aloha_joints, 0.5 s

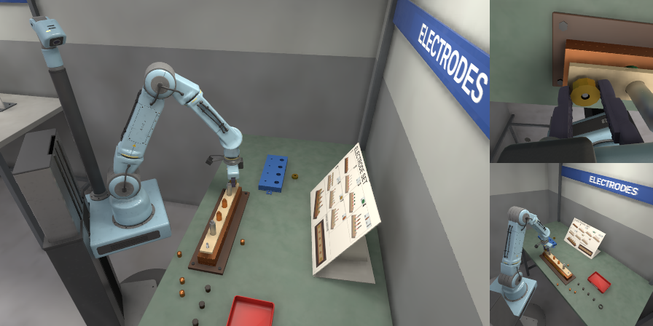R joints 4 23 -7 122 -7 42 -8, 466 -68 953, 0 0 -100, -29 -96 0, 28. Torso joints 513. Base. Camera 129 -1042 1734, 31 77 -56, 92 -38 -1
[0.074, 0.395, -0.114, 2.121, -0.116, 0.732, -0.135, 0.39, 0.513, 0.000, 0.000, 0.000]

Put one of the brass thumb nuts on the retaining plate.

[-0.147, 0.448, -0.430, 2.082, 0.096, 0.779, 0.792, 0.02, 0.513, 0.000, 0.000, 0.000]
